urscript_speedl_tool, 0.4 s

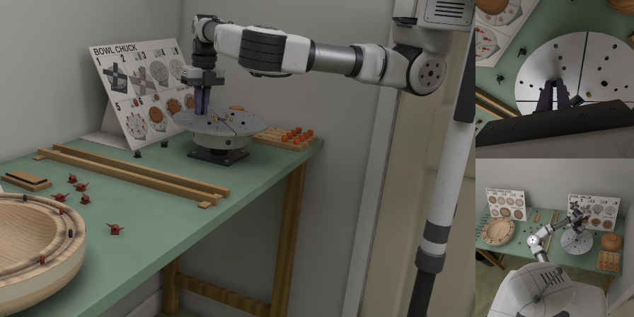R -73 349 1419, 0 100 0, 85 0 52, 9. Base. Camera 468, 3 32 95, 100 -8 0

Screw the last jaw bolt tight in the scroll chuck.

speedl(in_tool([0.001, 0.001, -0.015, 0.00, 0.00, 0.01]), a=5)
rq_move(254)
set_base([0.000, 0.000, 0.000])
